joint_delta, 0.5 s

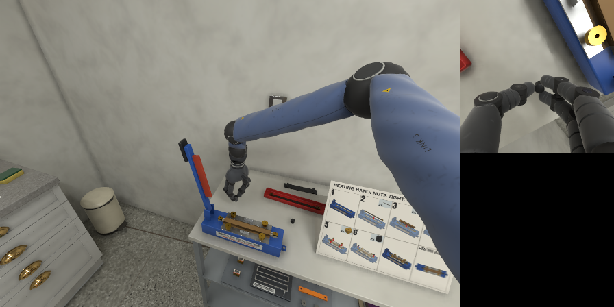R joints 105 3 -126 82 -57 18 39, 830 92 85, 1 0 -100, -66 76 0, 7, tips 0 -16 177, 15 15 178, -15 13 178. Torso joints 726. Camera 147 12 762, 83 14 -54, 16 -99 0

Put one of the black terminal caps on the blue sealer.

R579510514644516498384496t500502499i500499499m500498499
